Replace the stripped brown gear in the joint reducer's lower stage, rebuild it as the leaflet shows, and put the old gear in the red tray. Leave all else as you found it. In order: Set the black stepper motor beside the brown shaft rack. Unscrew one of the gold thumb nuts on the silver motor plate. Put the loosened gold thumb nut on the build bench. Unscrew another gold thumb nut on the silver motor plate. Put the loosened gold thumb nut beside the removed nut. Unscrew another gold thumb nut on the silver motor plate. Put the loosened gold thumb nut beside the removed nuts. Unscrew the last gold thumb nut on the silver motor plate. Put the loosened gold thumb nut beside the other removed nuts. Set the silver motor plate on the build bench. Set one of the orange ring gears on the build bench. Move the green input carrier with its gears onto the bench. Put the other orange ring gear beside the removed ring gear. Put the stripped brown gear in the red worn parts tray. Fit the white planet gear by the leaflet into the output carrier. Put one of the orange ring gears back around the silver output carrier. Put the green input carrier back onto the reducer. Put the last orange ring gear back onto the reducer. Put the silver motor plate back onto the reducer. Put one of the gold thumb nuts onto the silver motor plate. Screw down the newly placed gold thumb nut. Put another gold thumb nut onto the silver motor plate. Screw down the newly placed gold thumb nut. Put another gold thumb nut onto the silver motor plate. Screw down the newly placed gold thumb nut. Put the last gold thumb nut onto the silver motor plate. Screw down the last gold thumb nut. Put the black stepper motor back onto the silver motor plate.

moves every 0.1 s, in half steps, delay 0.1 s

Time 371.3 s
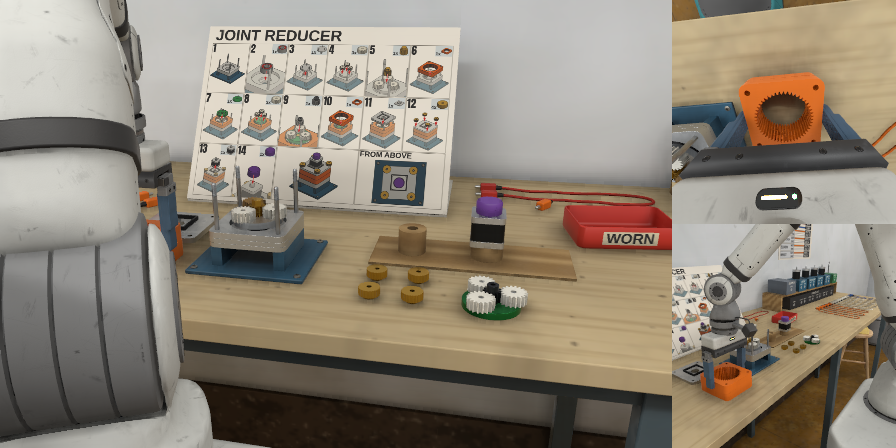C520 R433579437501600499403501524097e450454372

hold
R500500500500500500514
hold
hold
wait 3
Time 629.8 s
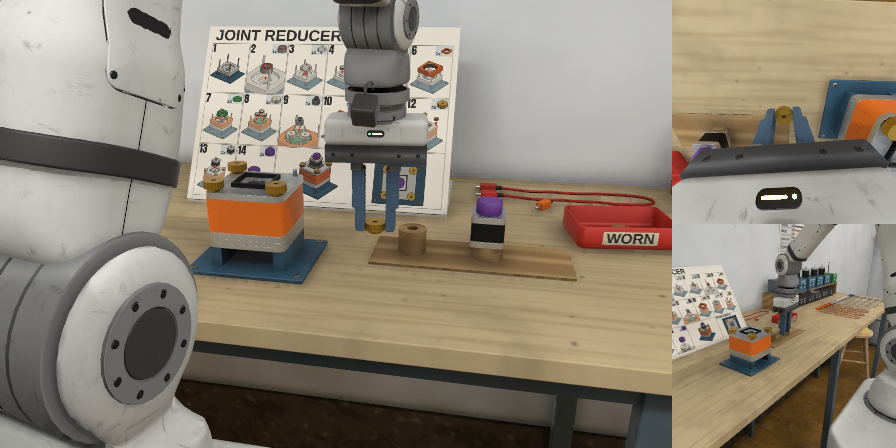C520 R509567425501600500400501508024e476450360

R489474511500460502500
R489478511500458502500
R486480514500458500500
R484480514500460500500
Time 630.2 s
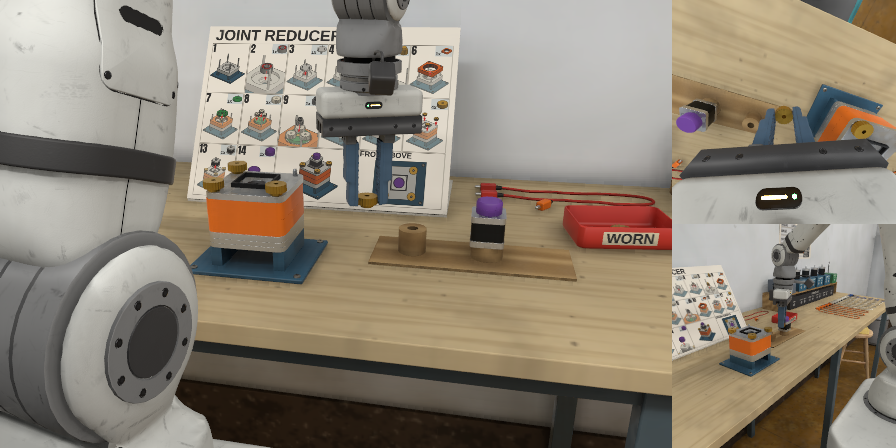C520 R506561427500600500403500475024e473449358

R486482513500460500500
R489482511500460500500
R489482511500458500500
R488480513500458500500
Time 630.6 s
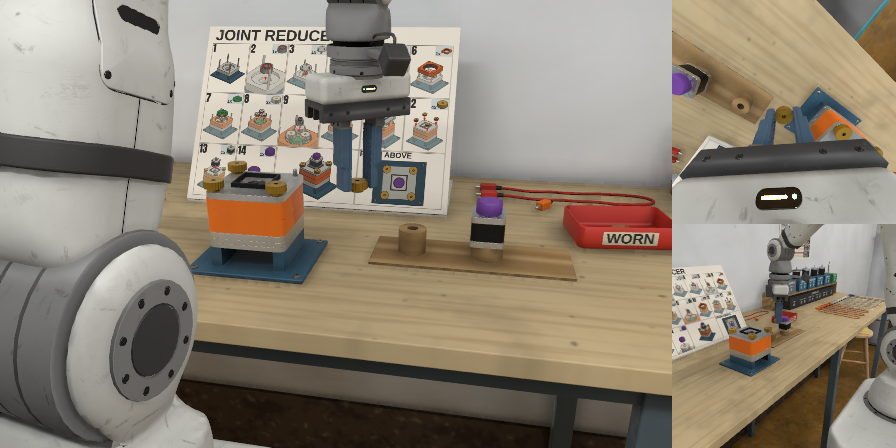C520 R504557430500600500412500452024e472449357

R486480513500460500500
R486480513500460500500
R486482513500460500500
R486484513500460500500
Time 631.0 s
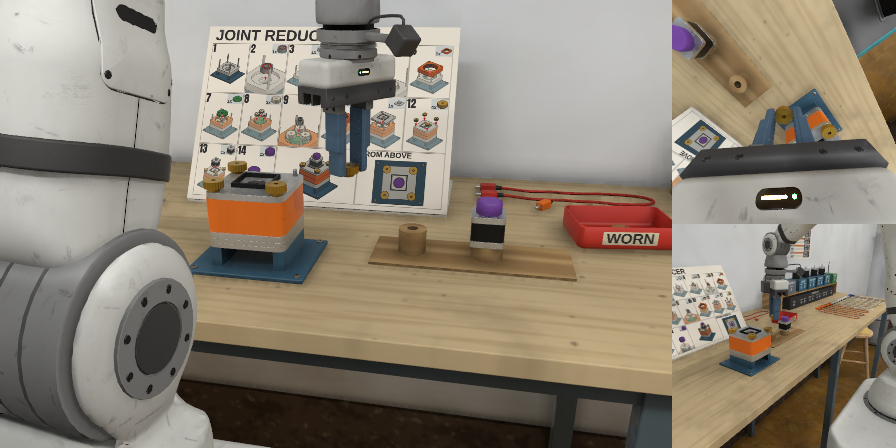C520 R501553432501600500430501429024e471448357

R486486513500460500500
R487488511500458500500
R487490511500458500500
R486492513500458500500
